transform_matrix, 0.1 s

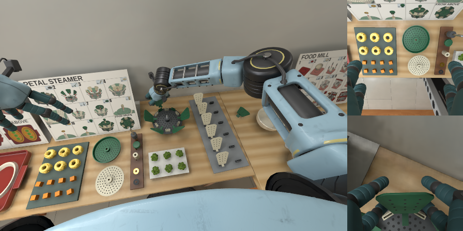R 583 9 97, 39 18 -91, 42 -91 0, 43, tips 18 -29 131, 19 30 131, -19 29 132, -19 -29 131. L 368 322 322, 0 0 -100, 0 -100 0, 112, tips 19 66 131, 19 -66 131, -19 -66 131, -19 66 131. Base. Head -9 57. Camera 123 -9 637, 53 -8 -84, -15 -99 0
right matrix: 0.823 0.417 0.385 0.583 0.376 -0.909 0.180 0.009 0.425 -0.003 -0.905 0.097; gripper: 0.043; thumb: 0.018 -0.029 0.131; index: 0.019 0.030 0.131; middle: -0.019 0.029 0.132; ring: -0.019 -0.029 0.131
left matrix: 1.000 0.000 -0.002 0.368 0.000 -1.000 0.001 0.322 -0.002 -0.001 -1.000 0.322; gripper: 0.112; thumb: 0.019 0.066 0.131; index: 0.019 -0.066 0.131; middle: -0.019 -0.066 0.131; ring: -0.019 0.066 0.131
base: 0.000 0.000 0.000
head: -0.152 0.998

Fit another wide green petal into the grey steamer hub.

right matrix: 0.822 0.417 0.387 0.583 0.376 -0.909 0.181 0.010 0.427 -0.003 -0.904 0.084; middle: -0.019 0.027 0.131; ring: -0.019 -0.027 0.131
left matrix: 1.000 0.000 -0.002 0.368 0.000 -1.000 0.001 0.323 -0.002 -0.001 -1.000 0.322
head: -0.150 0.998
